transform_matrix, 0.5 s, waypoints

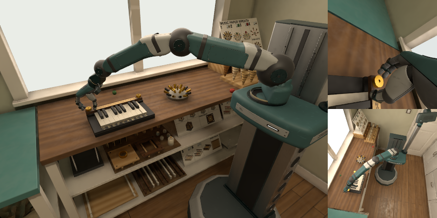R 633 -528 72, -6 -8 -99, 81 -59 0, 42, tips 15 18 124, 24 75 125, 6 76 126. Base. Camera 715 357 574, -42 -73 -54, -87 50 0
matrix: 0.582 0.811 -0.060 0.633 0.807 -0.585 -0.080 -0.528 -0.100 -0.001 -0.995 0.072; gripper: 0.042; thumb: 0.015 0.018 0.124; index: 0.024 0.075 0.125; middle: 0.006 0.076 0.126
base: 0.000 0.000 0.000

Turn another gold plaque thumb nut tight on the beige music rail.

matrix: 0.350 0.931 -0.103 0.633 0.892 -0.365 -0.266 -0.526 -0.285 0.002 -0.958 0.071; gripper: 0.024; thumb: 0.015 0.030 0.124; index: 0.024 0.063 0.125; middle: 0.006 0.064 0.126
